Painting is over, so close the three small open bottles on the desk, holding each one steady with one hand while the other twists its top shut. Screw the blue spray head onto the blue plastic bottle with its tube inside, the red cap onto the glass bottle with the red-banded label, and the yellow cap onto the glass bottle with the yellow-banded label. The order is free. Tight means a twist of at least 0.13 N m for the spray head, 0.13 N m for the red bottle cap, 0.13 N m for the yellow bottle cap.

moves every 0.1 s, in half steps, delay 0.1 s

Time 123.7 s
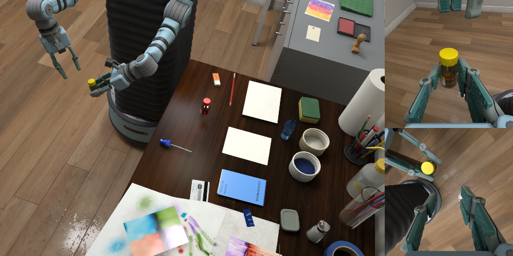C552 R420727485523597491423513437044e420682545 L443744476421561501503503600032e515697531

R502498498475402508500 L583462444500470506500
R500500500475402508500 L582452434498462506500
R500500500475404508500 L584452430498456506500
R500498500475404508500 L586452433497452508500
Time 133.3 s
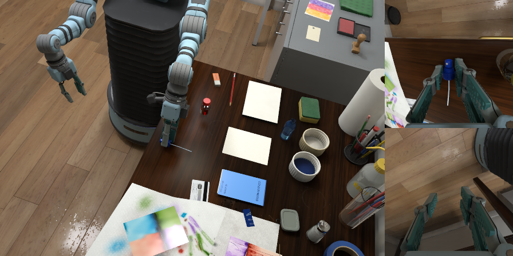C552 R416761481527596493564488576044e420716545 L507733417491594468529533590022e523684495

R500494500 L500494500
R500482500e500484500 L500482500e498484500
R500466500e500468500 L500464500e498468500
R500454502e500460500 L500452502e498460500
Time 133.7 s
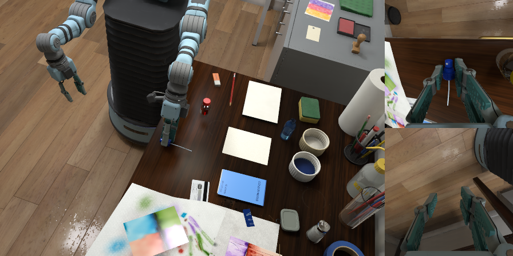C552 R416758481527596493564488576044e420712544 L506731417491594468529533590022e523681495

R500454502e500460500 L500454502e500460500
R500460500e500460500 L500462502e500462500
R500468500e500462502 L500470500e500464502
R500484500e502472502 L500484500e500474502
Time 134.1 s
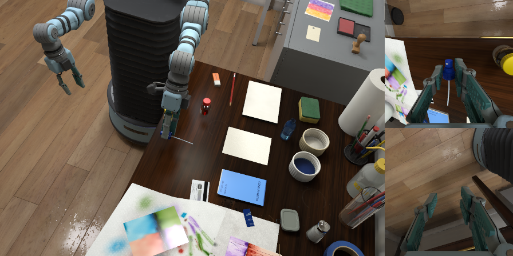C552 R416749481526596493564488576044e420704544 L506721417491594468529533590022e523672495

hold
hold
hold
hold
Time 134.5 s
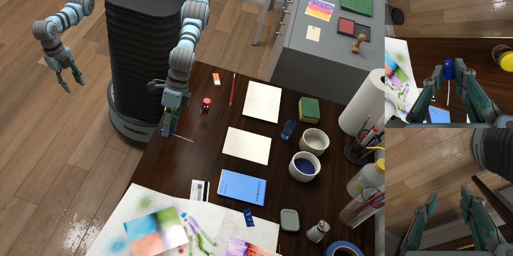C552 R416748481526596493564488576044e420702545 L506720417491594468529533590022e523671495

L527492492491512491500
L555486484483528481500
L582480478476540468500
L600476474469548457500
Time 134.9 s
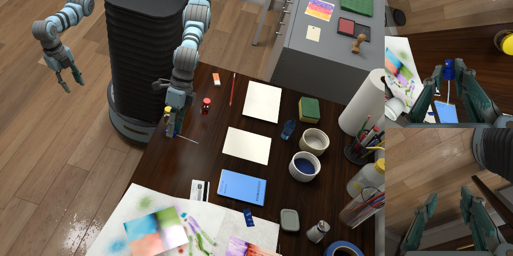C552 R416747481527596493564488576044e420702545 L514718415495592461545537581022e529677496

L606472474466552449500
L606470480467552441500
L601470490471546437500
L601470496473542434500
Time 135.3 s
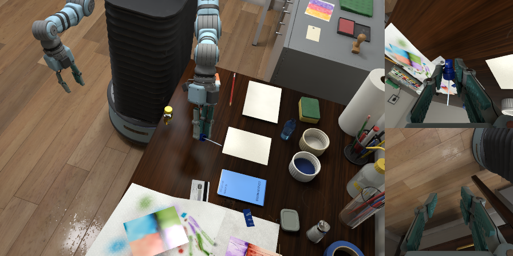C552 R416747481527596493564488576044e420702545 L538711410509579439584527547022e541689501

L596472502477540432500
L586474505482538430500
L582474509484536424500
L577476514488532423500
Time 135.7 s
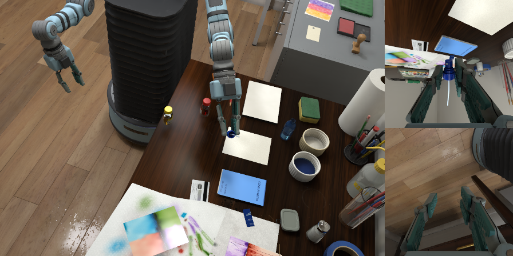C552 R416747481527596493564488576044e420702545 L557705410523559422597484517022e554697509

L573476520492530421500
L568476522494526421500
L564478523498524420500
L560480525504522420500
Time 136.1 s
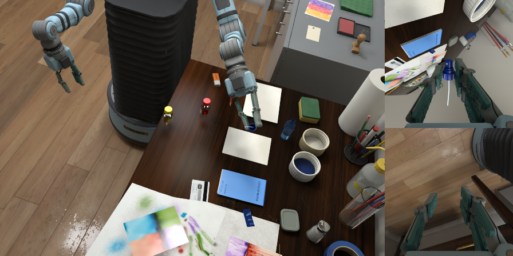C552 R416747481527596493564488576044e420702545 L573699414533537413574433500022e566701518

L556480527509520418500
L552482526510516421500
L550482526513514419500
L548484524514514421500
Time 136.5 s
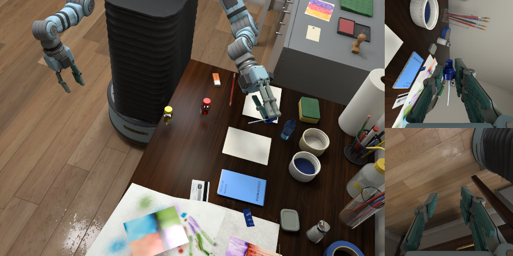C552 R416747481527596493564488576044e420702545 L584695419537521410521403486022e578700527

L546486526518512421500
L544486526520510421500
L542486523522508424500
L542488523524506422500
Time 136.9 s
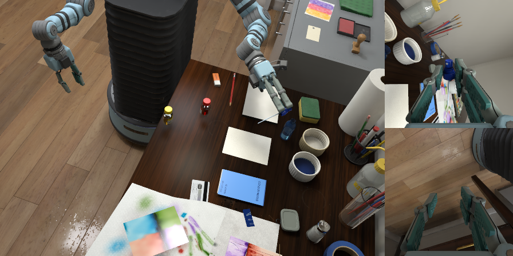C552 R416747481527596493564488576044e420702545 L594692425538510408460412474022e590693535

L540490521524504424500
L539492519524502424500
L537490519526500424500
L533490519526500426500
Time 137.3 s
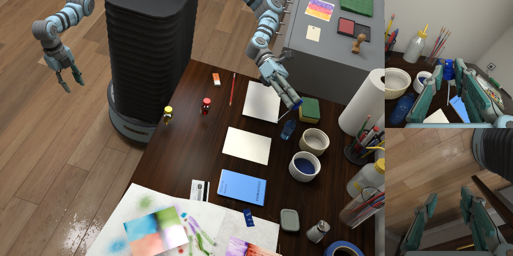C552 R416747481527596493564488576044e420702545 L602690429539504408418455464022e597684540

L525492514523500440500
L519496510517498457500
L512498505510498477500
hold
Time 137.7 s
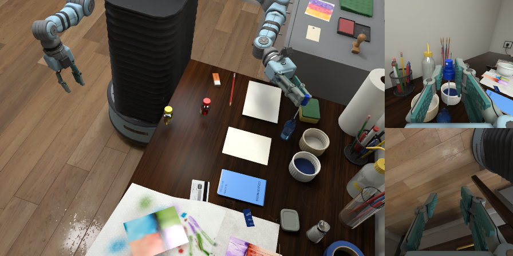C552 R416747481527596493564488576044e420702545 L607689432540502408408498460022e600678541

hold
hold
L496506502498500500500
L494514504
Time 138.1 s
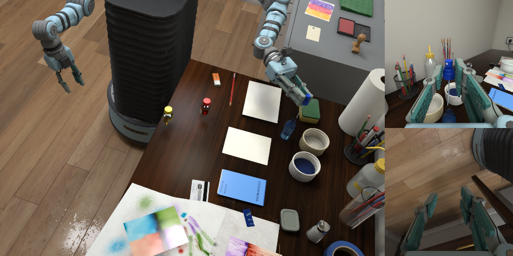C552 R416747481526596493564488576044e420702545 L607689432540502408408499460022e599680541

L494522504
L494528504
L496532502
L500536502
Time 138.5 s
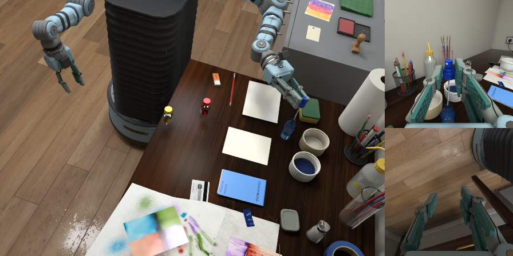C552 R416747481526596493564488576044e420702545 L606695432540502409409498460022e597687542

L504544502
L506552502
L504550500
L500540500
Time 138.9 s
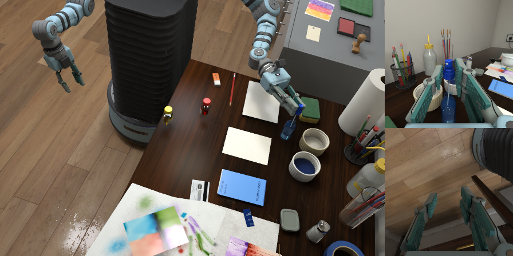C552 R416747481526596493564488576044e420702545 L606705433540501408408498460022e592695543

L498522502
L500506502
L500500500
hold
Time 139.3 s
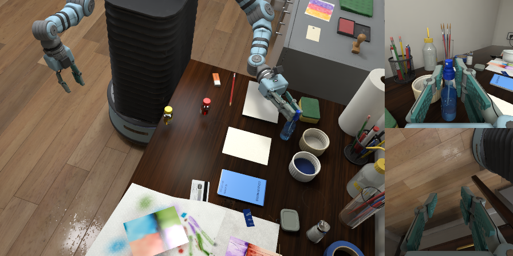C552 R416747481526596493564488576044e420702545 L607709433540502408408498460022e591697544

L500500500
L500504500
L500510500500500498500
L500510500
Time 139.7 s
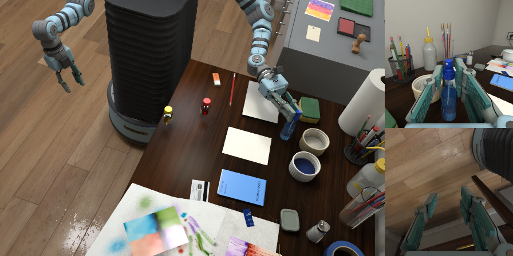C552 R416747481526596493564488576044e420702545 L607710432540502408408499460022e590698543

L498510500
L498512502
L498510502
L500510500
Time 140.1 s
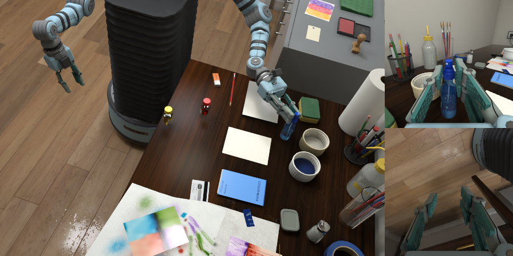C552 R416747481526596493564488576044e420702545 L606712432540501408408499460022e588700544

L500508500
hold
hold
hold
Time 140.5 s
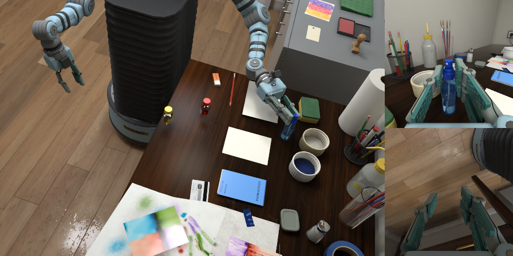C552 R416747481526596493564488576044e420702545 L606714432540501408408499460022e588701544

hold
hold
hold
hold
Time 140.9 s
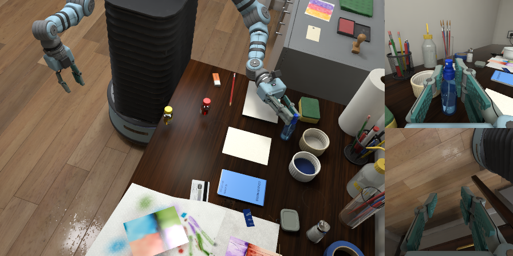C552 R416747481526596493564488576044e420702545 L606714432540501408408499460022e588701544

L500502500500500500528
hold
L500500500
hold
